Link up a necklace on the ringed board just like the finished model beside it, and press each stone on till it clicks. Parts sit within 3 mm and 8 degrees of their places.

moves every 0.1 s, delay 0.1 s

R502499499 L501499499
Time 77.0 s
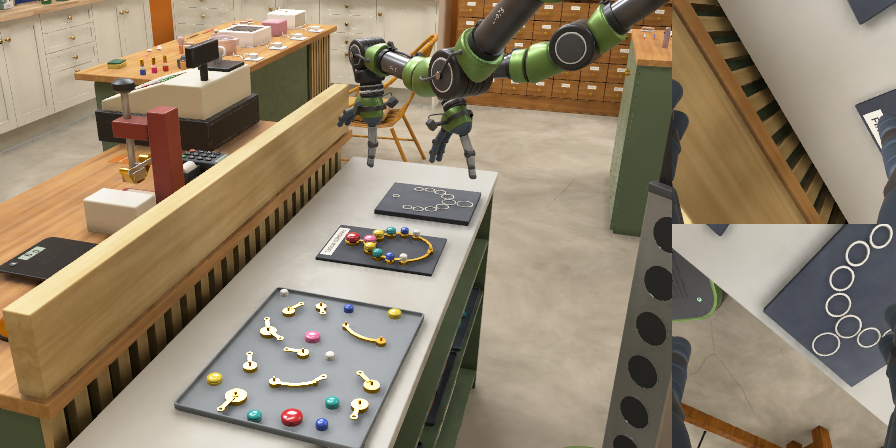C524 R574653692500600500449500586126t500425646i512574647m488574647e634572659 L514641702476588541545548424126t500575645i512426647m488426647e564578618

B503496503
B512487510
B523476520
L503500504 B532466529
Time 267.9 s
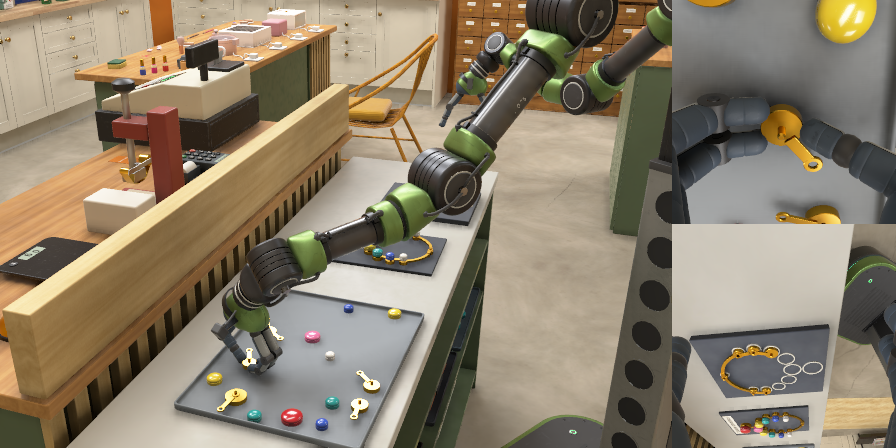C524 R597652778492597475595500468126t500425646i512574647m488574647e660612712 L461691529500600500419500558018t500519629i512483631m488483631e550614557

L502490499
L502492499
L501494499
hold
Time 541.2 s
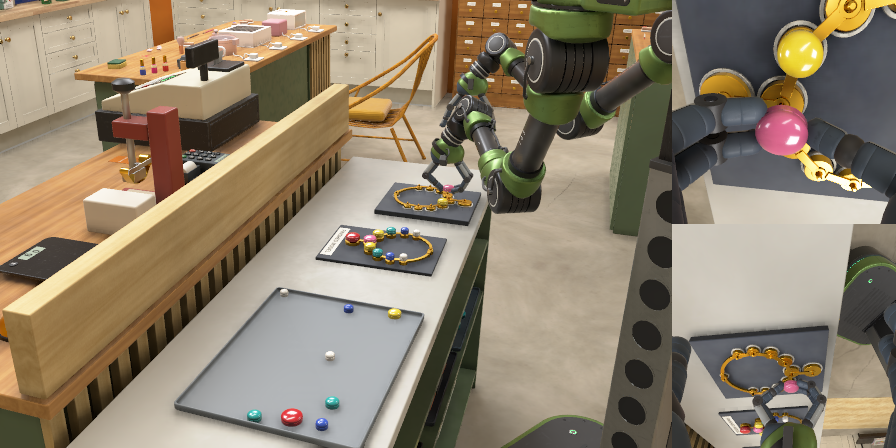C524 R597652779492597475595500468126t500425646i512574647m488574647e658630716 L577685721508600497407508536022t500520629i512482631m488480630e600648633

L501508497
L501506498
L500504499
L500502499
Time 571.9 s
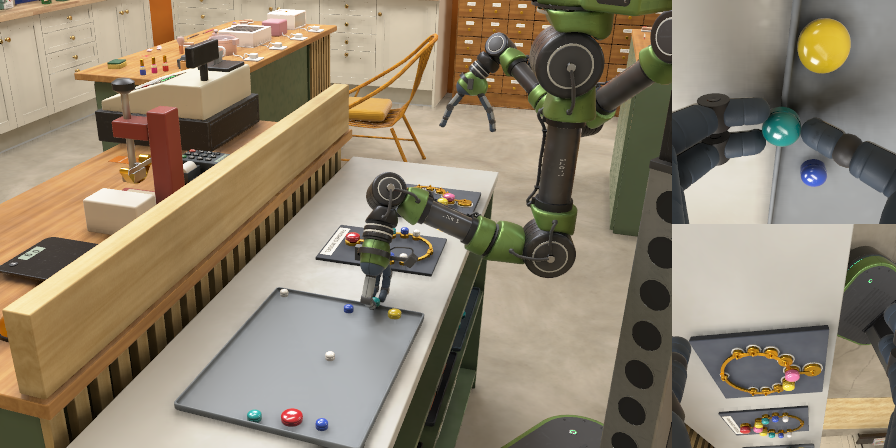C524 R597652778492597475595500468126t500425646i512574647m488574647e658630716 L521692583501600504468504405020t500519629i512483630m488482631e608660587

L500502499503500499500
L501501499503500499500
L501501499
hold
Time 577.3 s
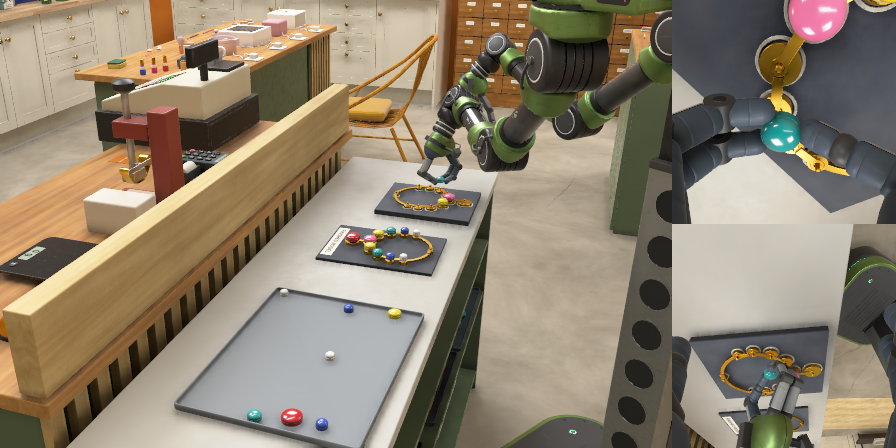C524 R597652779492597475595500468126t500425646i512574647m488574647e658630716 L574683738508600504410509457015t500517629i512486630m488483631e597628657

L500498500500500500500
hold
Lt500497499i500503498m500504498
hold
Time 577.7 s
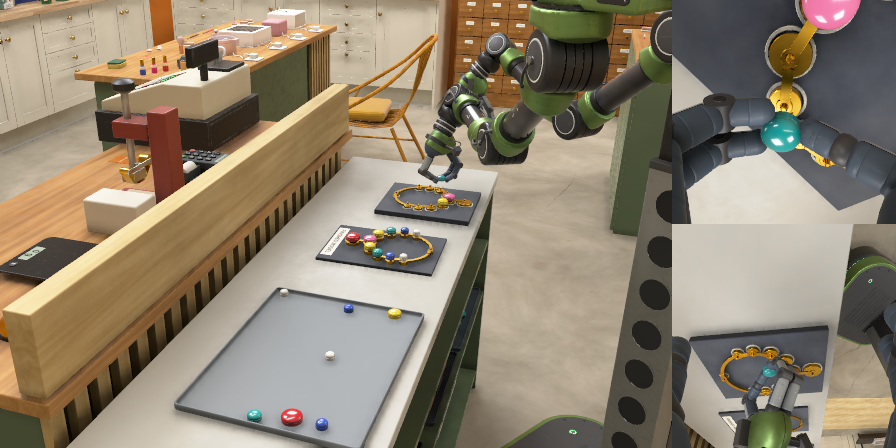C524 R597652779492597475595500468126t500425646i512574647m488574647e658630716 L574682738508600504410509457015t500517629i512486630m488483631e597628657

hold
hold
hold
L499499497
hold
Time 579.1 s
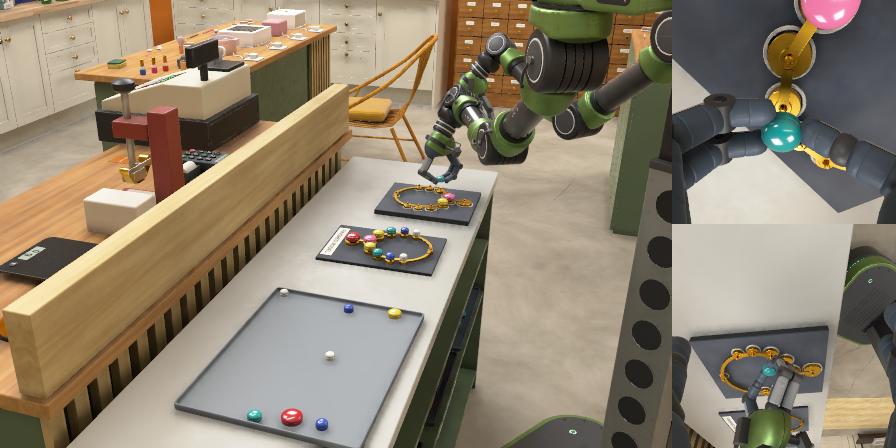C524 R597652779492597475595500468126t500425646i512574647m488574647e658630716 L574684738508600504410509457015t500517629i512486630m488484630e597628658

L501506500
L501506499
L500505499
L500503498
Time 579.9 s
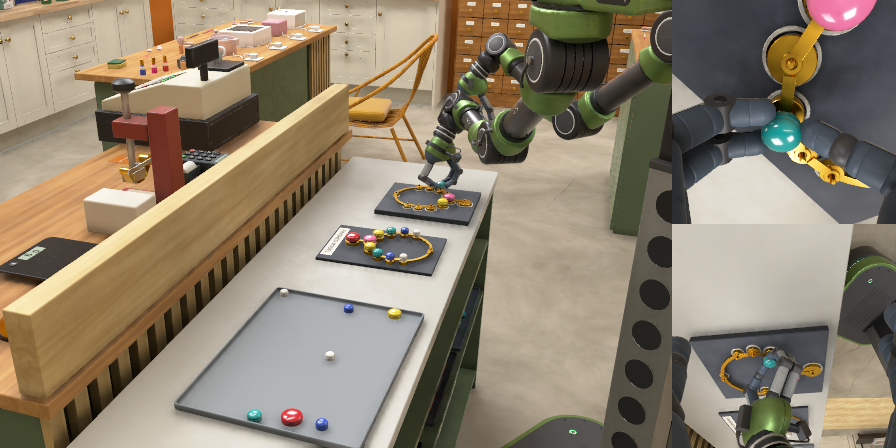C524 R597652779492597475595500468126t500425646i512574647m488574647e658630716 L574687739508600504410509457015t500517629i512486630m488484630e597627658

hold
Li500502499
hold
L500500498
hold
L500501498
L500501498
L500501498
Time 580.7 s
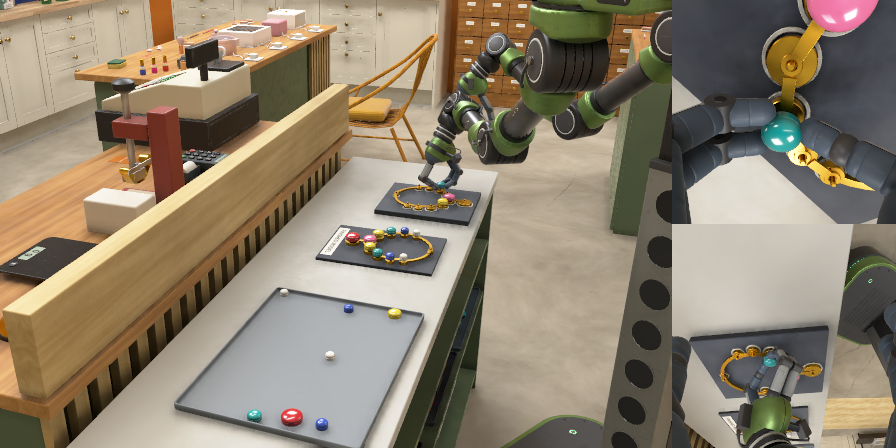C524 R597652779492597475595500468126t500425646i512574647m488574647e658630716 L574688739508600504410509457015t500517629i512486630m488484630e597628658

L500501499
hold
L500500499
L500501498
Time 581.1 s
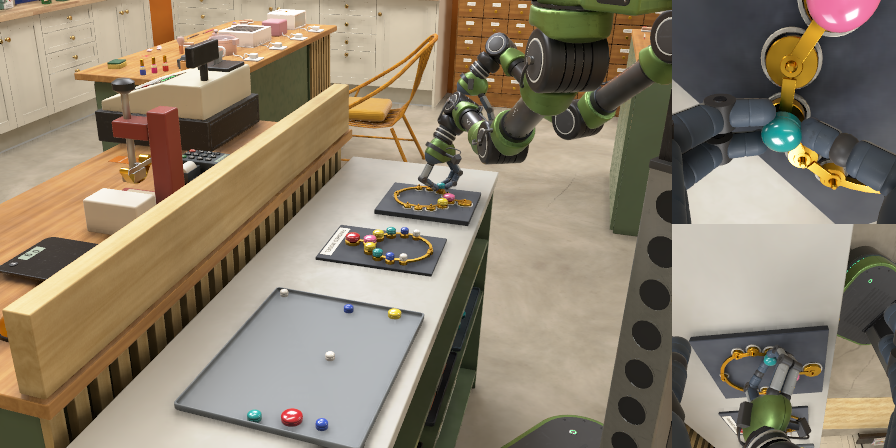C524 R597652779492597475595500468126t500425646i512574647m488574647e658630716 L574688739508600504410509457015t500517629i512487630m488484630e597627658

hold
L500502499
L500501499
Lt500496498i500501500
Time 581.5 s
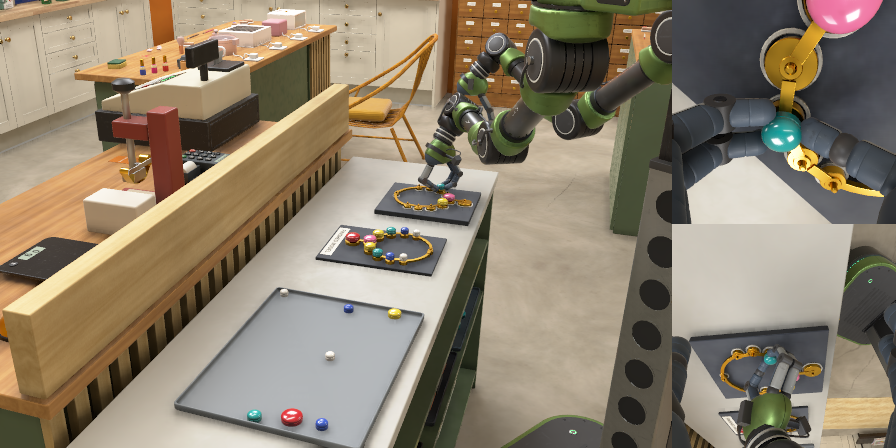C524 R597652779492597475595500468126t500425646i512574647m488574647e658630716 L574689739508600504410509457015t500517629i512487630m488484630e597627658

L500500498
L500501499
hold
hold
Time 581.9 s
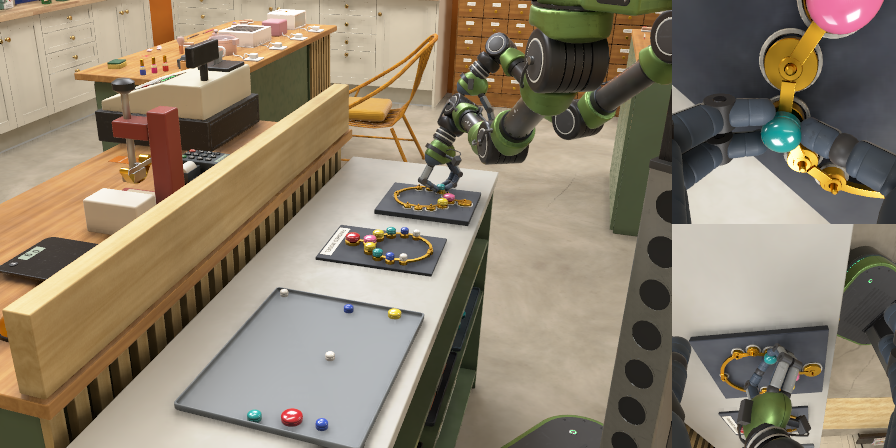C524 R597652779492597475595500468126t500425646i512574647m488574647e658630716 L574689739508600504410509457014t500517629i512486630m488484630e597627658

L500499498
hold
hold
hold
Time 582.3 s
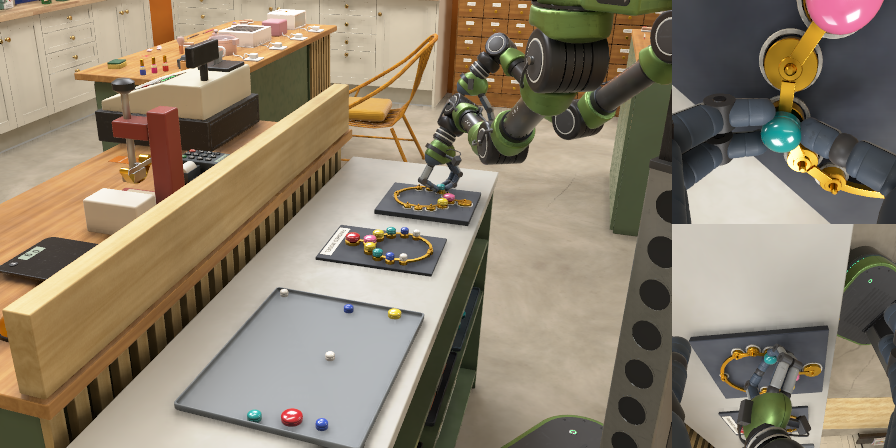C524 R597652779492597475595500468126t500425646i512574647m488574647e658630716 L574689739508600504410509457014t500517629i512486630m488484630e597628658

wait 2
Lt500495498i500503499m500505498
Lt500494497m500506497
L500500499i500504498
Lt500494497
L500500499
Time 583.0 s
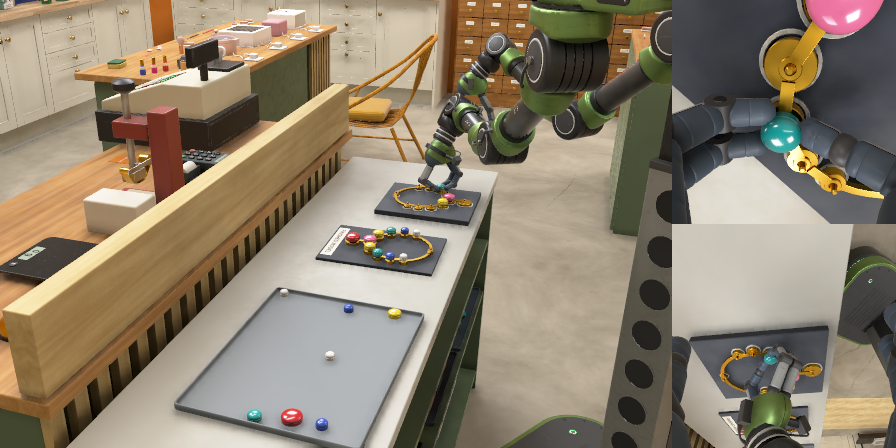C524 R597652779492597475595500468126t500425646i512574647m488574647e658630716 L574689739508600504410509457014t500516629i512487630m488484630e597627658

L500501499
Li500503499
L500501499
L500501499
L500502499
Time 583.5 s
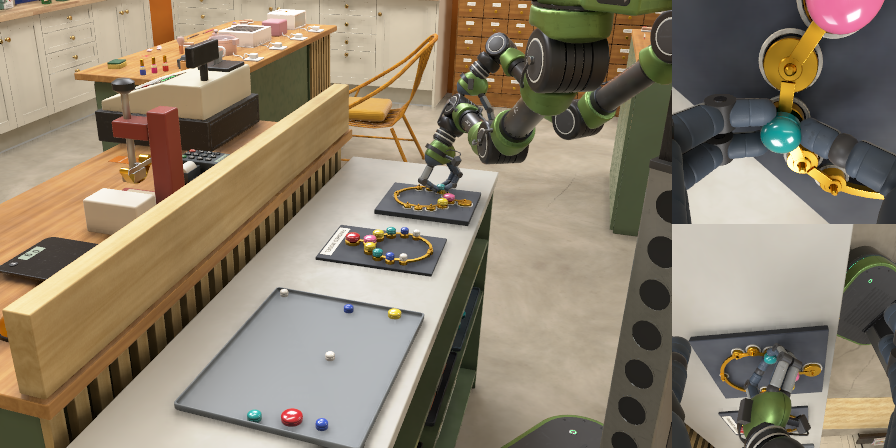C524 R597652779492597475595500468126t500425646i512574647m488574647e658630716 L574690739508600504410509457014t500516629i512487630m488484630e597627658

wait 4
L500500499
hold
L500499499
L500498499
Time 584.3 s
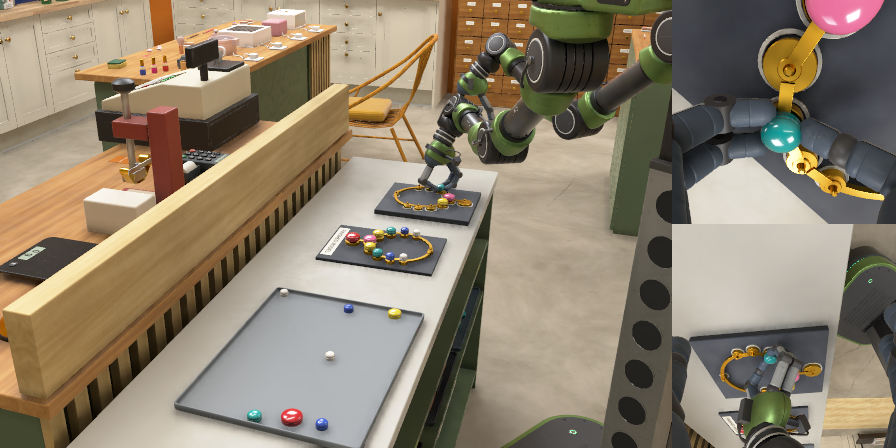C524 R597652779492597475595500468126t500425646i512574647m488574647e658630716 L574690739508600504410509457014t500516629i512487629m488484629e597627658

hold
L500497499
hold
hold
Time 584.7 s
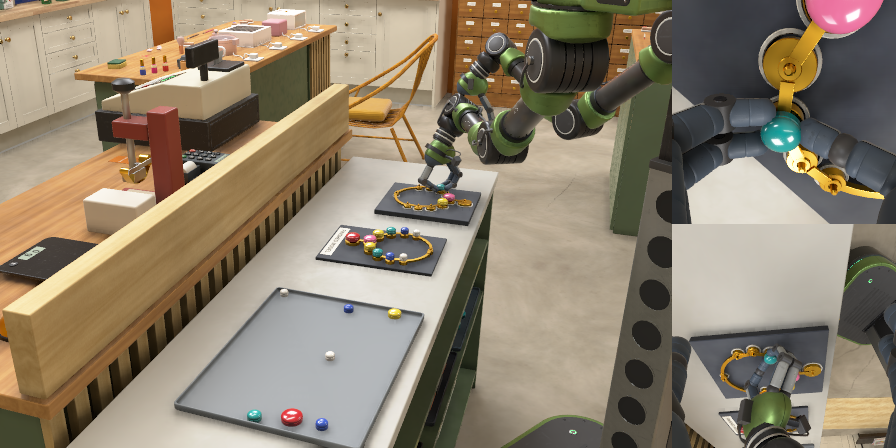C524 R597652779492597475595500468126t500425646i512574647m488574647e658630716 L574689739508600504410509457014t500516629i512486630m488484630e597627658

hold
L500499498
Lt500495498i500503499m500504499
Lt500498500i500501500m500501500
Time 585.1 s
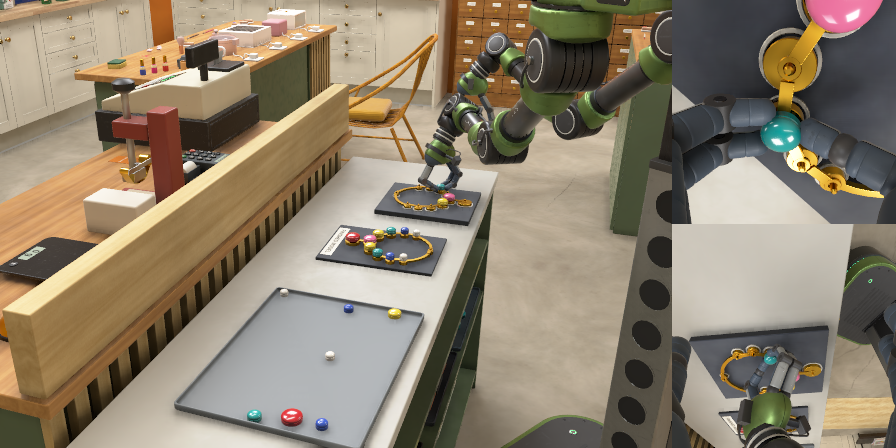C524 R597652779492597475595500468126t500425646i512574647m488574647e658630716 L574689739508600504410509457014t500516629i512486630m488484630e597628658

Lt500501500i500499500m500499500
Lt500502500i500498500m500498500
Lt500503499i500497499m500497499
hold
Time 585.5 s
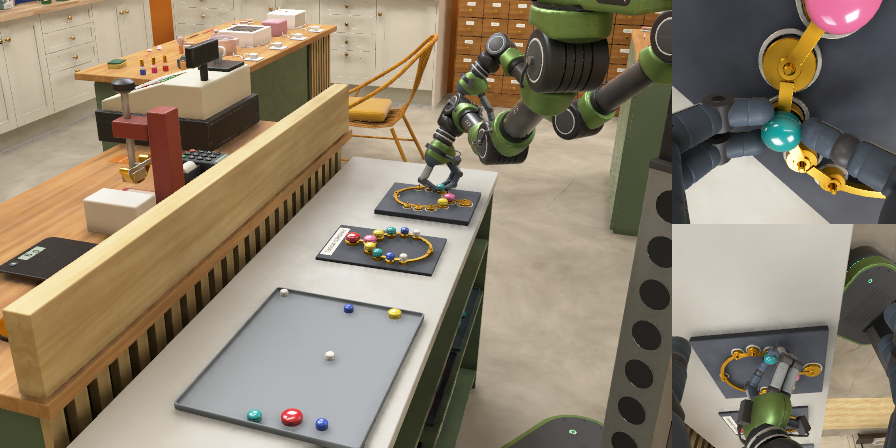C524 R597652779492597475595500468126t500425646i512574647m488574647e658630716 L574689739508600504410509457019t500519629i512484630m488481630e597628658

Li500498500
Lm500501500
Li500498501m500501501
Lt500500501m500500501
hold
L500497499i500499500
L500494498i500499500
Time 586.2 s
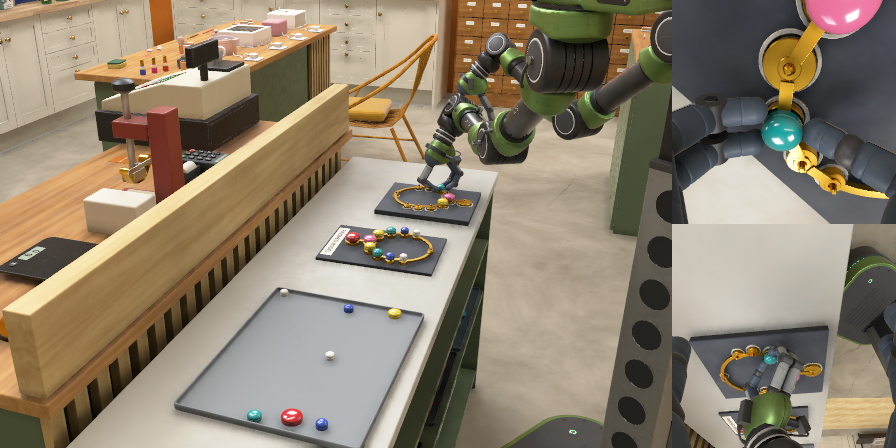C524 R597652779492597475595500468126t500425646i512574647m488574647e658630716 L574689739508600504410509457021t500520629i512482630m488481631e597628658

L500490498
L501488498t500503500i500497500m500498500
L501485499
L500484499m500498500
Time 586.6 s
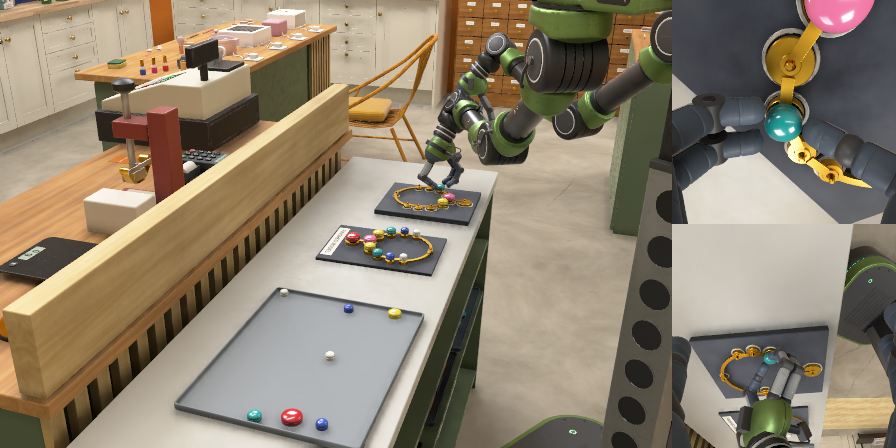C524 R597652779492597475595500468126t500425646i512574647m488574647e658630716 L574685739508600504410509457026t500522629i512479630m488479631e597628657

L500484499t500501500
L499486498
hold
L500495498
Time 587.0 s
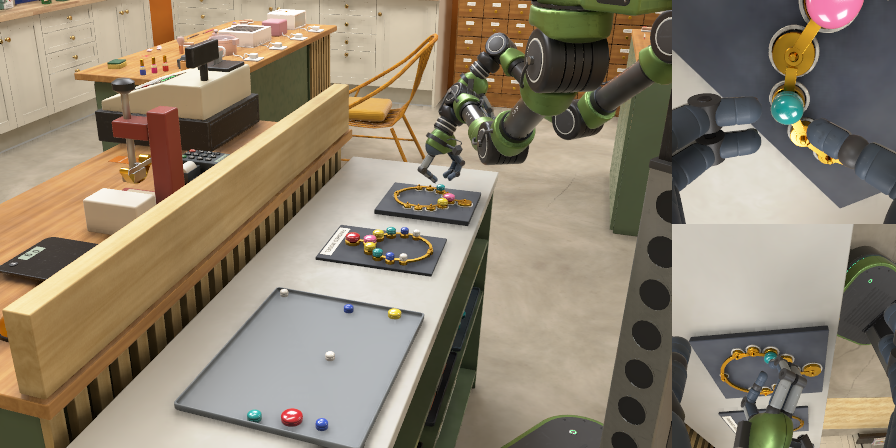C524 R597652779492597475595500468126t500425646i512574647m488574647e658630716 L574681739508600504410509457027t500523629i512478630m488479631e597628658

hold
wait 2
L499499499500499500500m500499500
L498498498501497500500
L495496497506491501500
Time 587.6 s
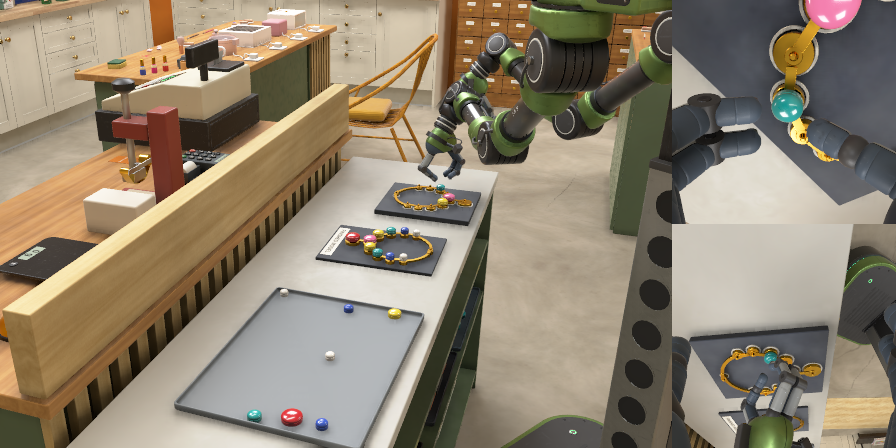C524 R597652779492597475595500468126t500425646i512574647m488574647e658630716 L574681739508600504410509457027t500523629i512478630m488478631e597627658

L493494496513485503500
L490491494520478503500
L487489492525472503500
L485487491529467501500
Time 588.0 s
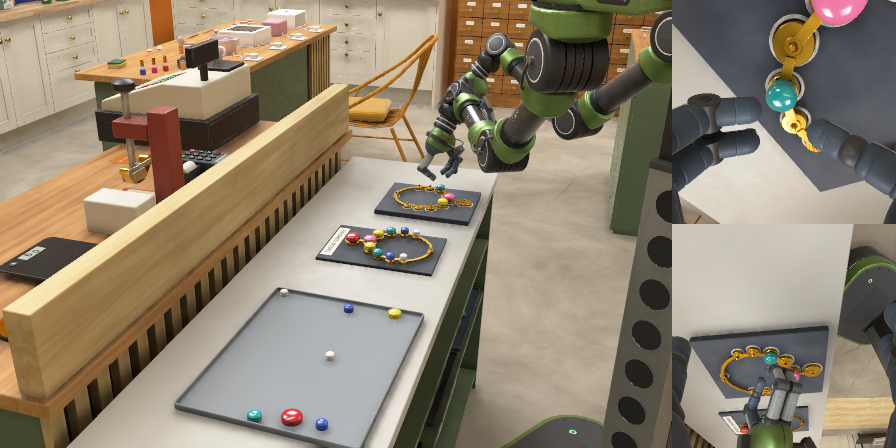C524 R597652779492597475595500468126t500425646i512574647m488574647e658630716 L571678738501597525422517439027t500523629i512478630m488478631e596636650

L484487491530465498500
L483488491529465495500
L482489490526466491500
L482490490523467488500
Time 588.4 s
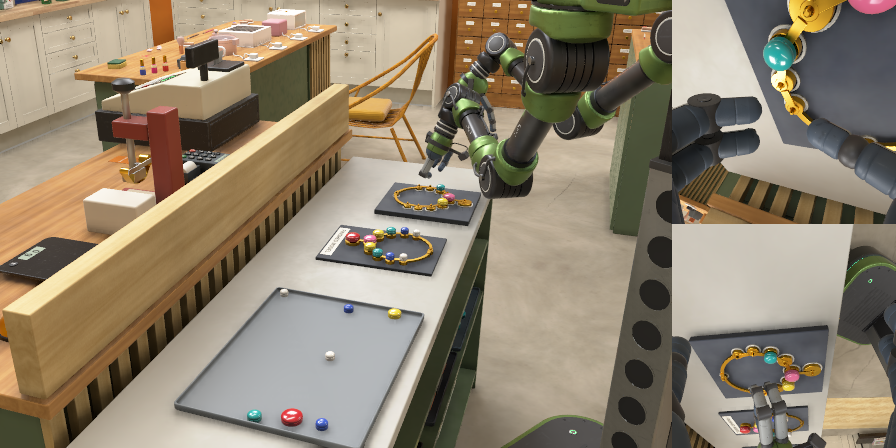C524 R597652779492597475595500468126t500425646i512574647m488574647e658630716 L565674736488583555453544423027t500523629i512478630m488478631e596645637

L483491489521468486500
L483492487519470484500
L483493485517471482500
L483493484515472480500
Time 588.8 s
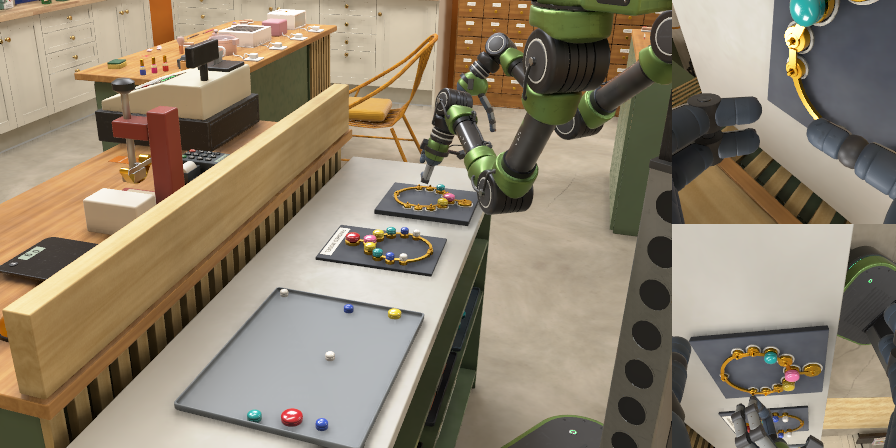C524 R597652779492597475595500468126t500425646i512574647m488574647e658630716 L559671733480572566487565425027t500523629i512478630m488478631e594649630

L483494484513472479500
L483495482511473478500
L484496481509473477500
L484498479508474477500
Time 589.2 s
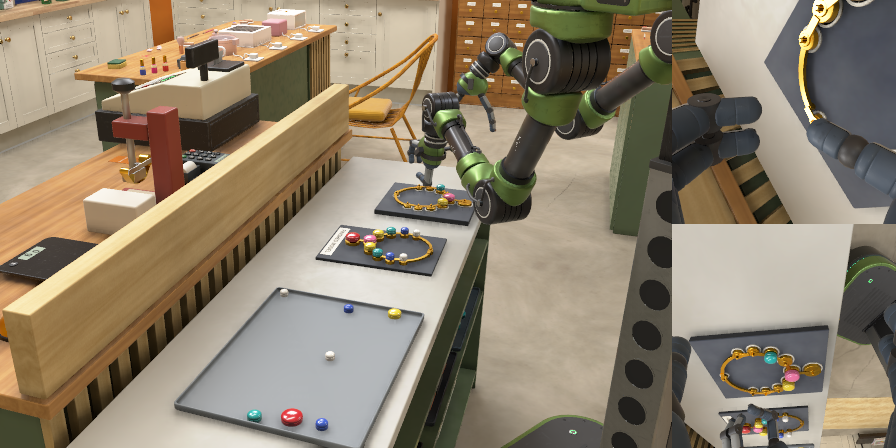C524 R597652779492597475595500468126t500425646i512574647m488574647e658630716 L553669727474568569534573441027t500523629i512478630m488478631e591651624

L484498479507473476500
L483498479506473476500
L484497479505473476500
L484498479503472477500
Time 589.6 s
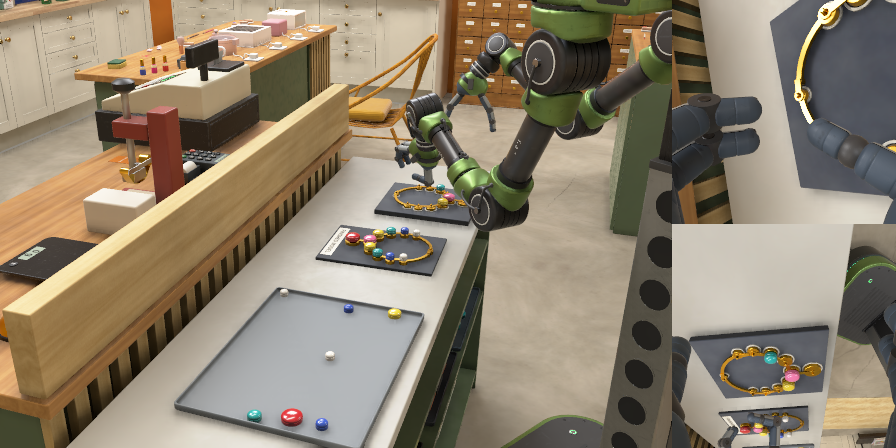C524 R597652779492597475595500468126t500425646i512574647m488574647e658630716 L548669720472570566566564460027t500523629i512478630m488478631e588653620

L485497478502472477500
L485497476502471477500
L485498473501470477500
L486499470501469477500
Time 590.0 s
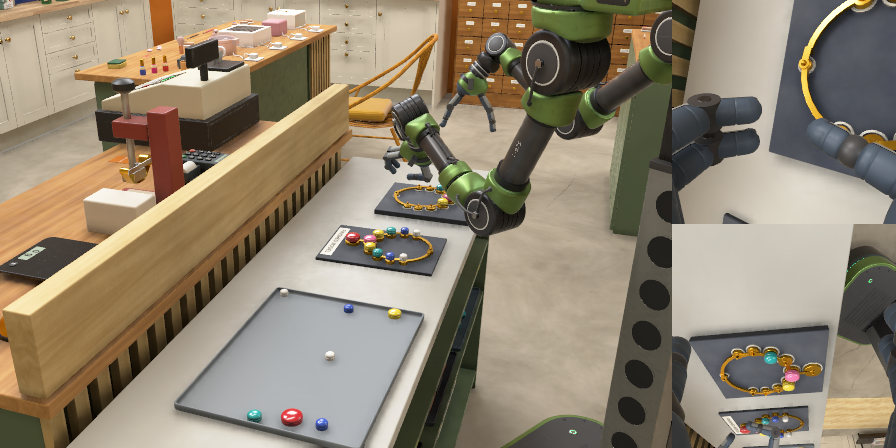C524 R597652779492597475595500468126t500425646i512574647m488574647e658630716 L542668713471576558590543489027t500523629i512478630m488478631e586653616

L487499467500469478500
L488500463500469479500
L488501460499468480500
L488502457499467481500
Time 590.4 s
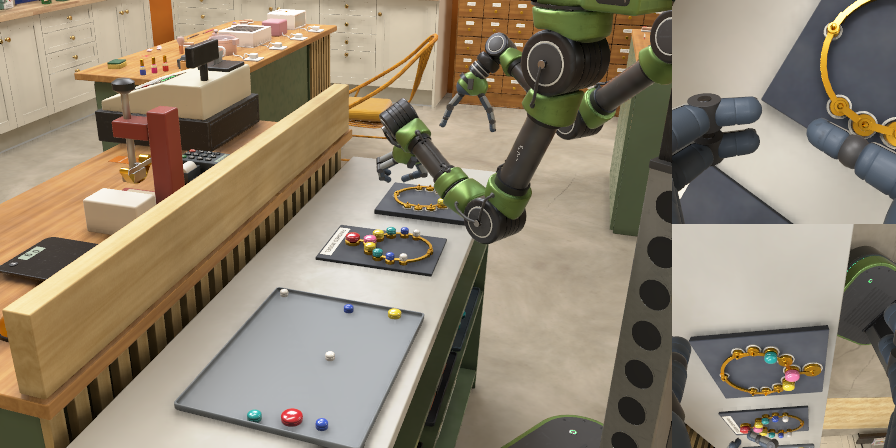C524 R597652779492597475595500468126t500425646i512574647m488574647e658630716 L538668701472584547595518524027t500523629i512478630m488478631e587655609

L489503454499466482500
L490503450499466483500
L490504446498465484500
L490503444498465485500
